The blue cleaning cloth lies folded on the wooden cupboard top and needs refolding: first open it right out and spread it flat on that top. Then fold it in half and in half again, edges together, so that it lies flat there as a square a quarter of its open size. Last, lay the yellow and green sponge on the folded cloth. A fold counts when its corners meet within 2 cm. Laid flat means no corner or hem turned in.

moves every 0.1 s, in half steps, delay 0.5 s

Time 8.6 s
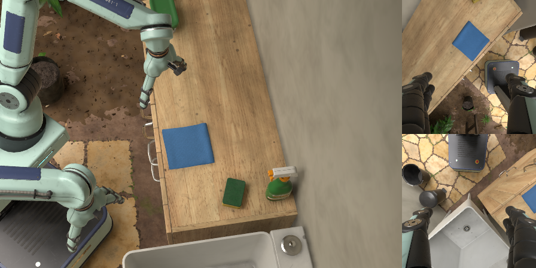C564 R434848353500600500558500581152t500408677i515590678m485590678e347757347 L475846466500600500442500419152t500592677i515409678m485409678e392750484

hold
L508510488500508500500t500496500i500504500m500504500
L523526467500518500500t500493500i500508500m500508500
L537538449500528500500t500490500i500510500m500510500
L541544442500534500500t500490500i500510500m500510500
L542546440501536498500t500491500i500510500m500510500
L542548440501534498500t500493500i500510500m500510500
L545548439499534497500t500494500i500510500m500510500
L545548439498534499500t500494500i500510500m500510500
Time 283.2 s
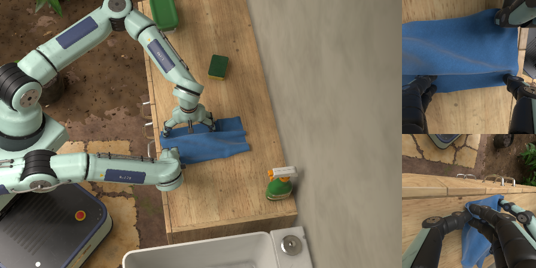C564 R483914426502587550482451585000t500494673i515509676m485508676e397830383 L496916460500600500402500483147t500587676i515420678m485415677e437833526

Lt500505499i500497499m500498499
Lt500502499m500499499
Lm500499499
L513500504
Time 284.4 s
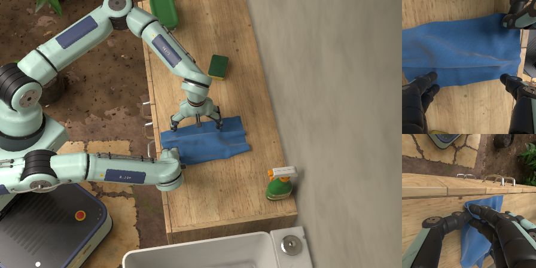C564 R483914426502587550482451586000t500494673i515509676m485508676e397830383 L505910463500600500402500482136t500580676i515421678m485421678e440830522

Li500501500
L502504501t500503500i500497500m500497500
L504504501t500502501i500501500m500500501
L504504501t500503501i500497500m500497501
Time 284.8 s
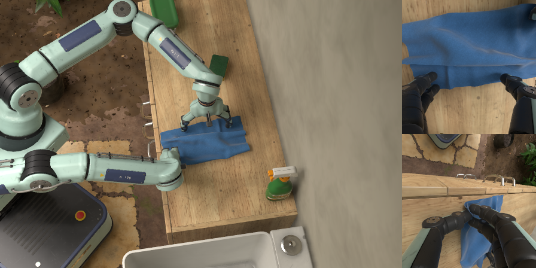C564 R483914426502587550482451586000t500494673i515509676m485508676e397830383 L511915465500600500402500480136t500580676i515421678m485421678e442834520

L504504501t500504500
L506504502i500496500m500495500
L506504502t500506499i500495500m500492499
L504504501t500506500m500492499
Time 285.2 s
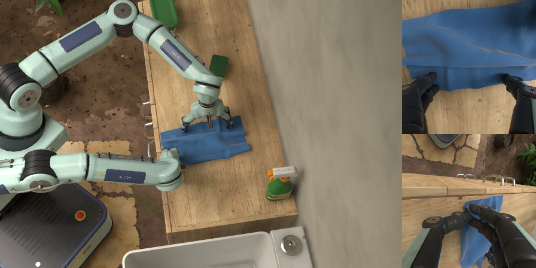C564 R483914426502587550482451586000t500494673i515509676m485508676e397830383 L512916465501600500402501480140t500582676i515420678m485419678e442835520

Lt500503500i500500501m500495499
L503494499t500492501i500506500m500506500
L505476497t500486500i500509500m500511500
L509470497499510497500t500487500i500511500m500512500
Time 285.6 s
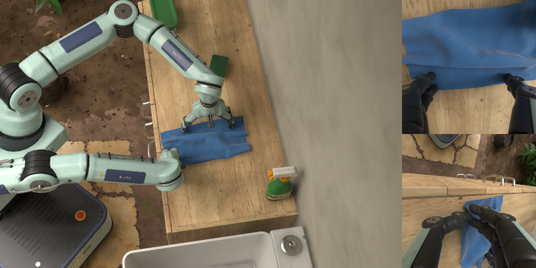C564 R483914426502587550482451586000t500494673i515509676m485508676e397830383 L513916466501600500402501480149t500587676i515415678m485415679e443835519

L509476497498524499500t500492500i500510500m500511500e501488496
L513488498500532500500t500495500i500510500m500510500e507494490
L516492497500536500500t500495500i500511500m500511500e508492488
L518492497500536500500t500495500i500511500m500511500e509490486
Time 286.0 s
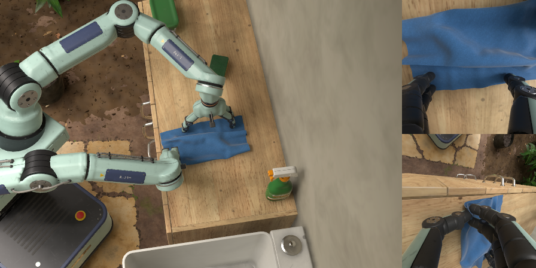C564 R483914426502587550482451586000t500494673i515509676m485508676e397830383 L514914466501600500402501480140t500582677i515420678m485417678e443834519

L518494495500536500500t500493500i500511500m500511500e512494483
L520494496501536498500t500492500i500511500m500511500e511496485
L520494496501536498500t500492500i500511500m500511500
L518494495500536500500t500492500i500511500m500511500
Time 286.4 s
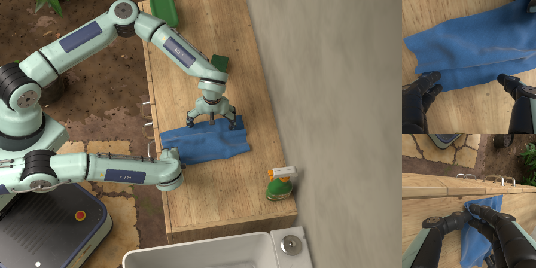C564 R483914426502587550482451586000t500494673i515509676m485508676e397830383 L517911465501600499400501501118t500572677i515433678m485431678e444831517

L518494495500536500500t500492500i500512500m500511500
L520494496501536498500t500491500i500512500m500512500
L520494496501536498500t500491500i500505500m500510500
L518494497500536500500t500491500i500505500m500505500e506502487
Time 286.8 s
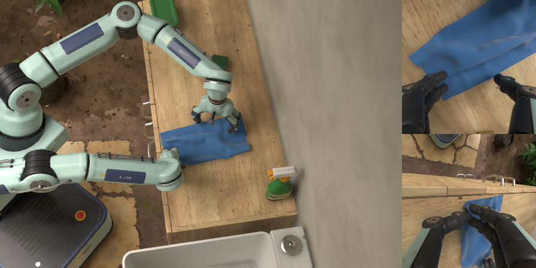C564 R483914426502587550482451586000t500494673i515509676m485508676e397830383 L521910464501600499404501528095t500563677i515447678m485445678e446830514

L518494495498536499500t500490500m500503500
L520494496500536500500t500490500m500502500
L520494496501536498500t500494499i500507499m500507499
L518494495501536498500t500483496i500515497m500515497
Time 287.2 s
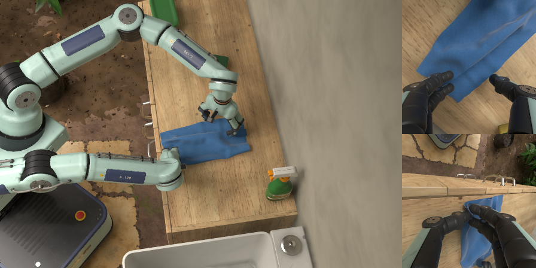C564 R483914426502587550482451586000t500494673i515509676m485508676e397830383 L525908464501600499415501552071t500553677i515459678m485458678e449828510

L518494497500536500500t500498500i500499500m500499500
L518494495500536500500
L518494495500534500500e510504480
L520494496501536498500e510508482
